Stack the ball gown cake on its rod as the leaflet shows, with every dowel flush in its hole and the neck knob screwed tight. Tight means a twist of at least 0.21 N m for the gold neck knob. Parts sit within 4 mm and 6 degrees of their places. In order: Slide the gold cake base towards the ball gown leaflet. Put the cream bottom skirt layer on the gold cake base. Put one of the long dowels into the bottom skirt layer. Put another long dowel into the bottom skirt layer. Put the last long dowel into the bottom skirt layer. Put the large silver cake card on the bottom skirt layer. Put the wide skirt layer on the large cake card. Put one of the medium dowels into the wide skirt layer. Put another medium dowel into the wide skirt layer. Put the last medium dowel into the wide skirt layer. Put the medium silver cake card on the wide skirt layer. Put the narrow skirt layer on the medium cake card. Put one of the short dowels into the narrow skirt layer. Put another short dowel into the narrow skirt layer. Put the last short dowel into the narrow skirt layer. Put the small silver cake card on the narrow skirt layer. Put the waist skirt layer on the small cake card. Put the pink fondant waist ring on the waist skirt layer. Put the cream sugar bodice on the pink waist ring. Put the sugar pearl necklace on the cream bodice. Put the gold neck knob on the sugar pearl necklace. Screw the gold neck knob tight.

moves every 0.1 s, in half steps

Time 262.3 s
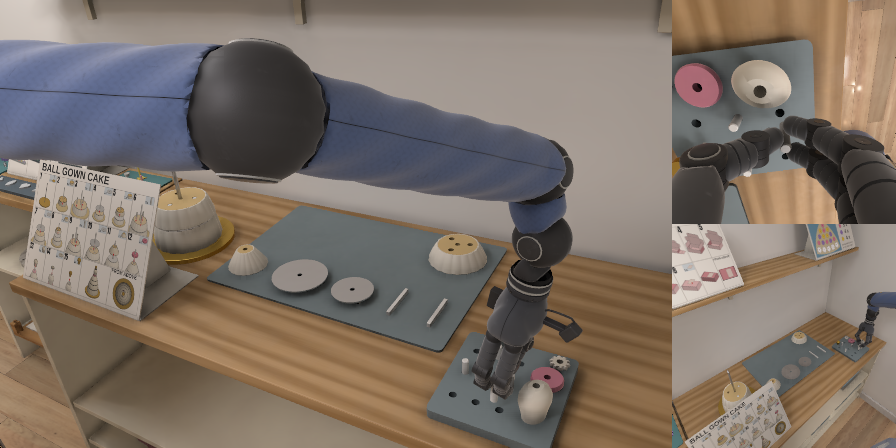C529 R548675426483598505434493426000t500488676i515508676m485514678e476539373

R496492499t500503499i500500501m500494498
Rt500502500i500501501m500495499
Rt500501500i500502501m500496499
R496494501t500501500i500502501e503516509
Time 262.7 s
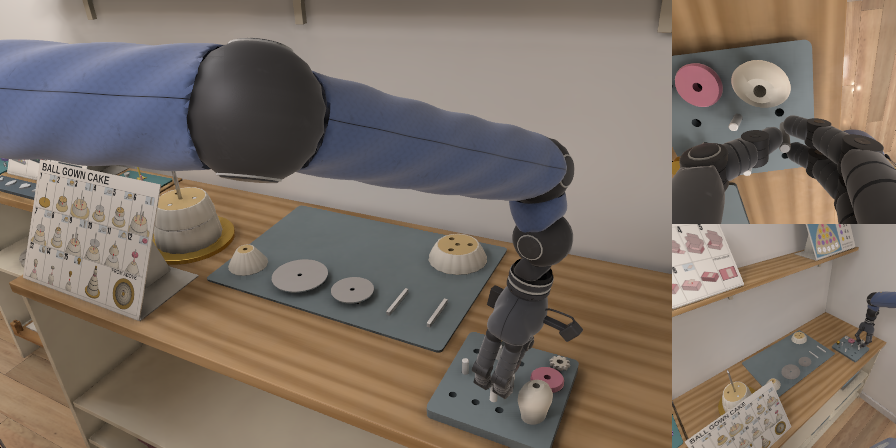C529 R549674426483598505434493426002t500487677i515509677m485514678e476539373

R493478504t500500499i500503501m500497499
R489462508
R475460529500492500500m500498499
R460476550500484500500t500501500
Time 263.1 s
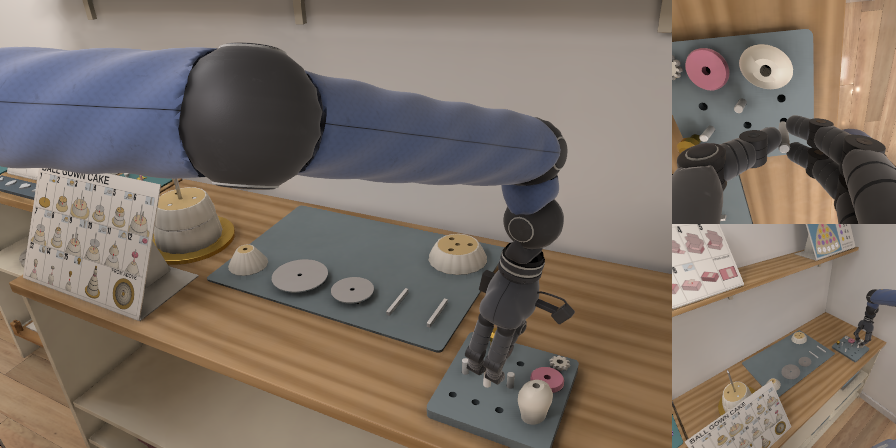C529 R545669431484599505437493423004t500486676i515511678m485514678e475539370

R448480573500474500500t500502500m500497499
R441482582499466501500t500504499i500498499m500496499
R436482587499464501500i500499499
R434484587500466500500t500502499i500499500m500497499e516492546
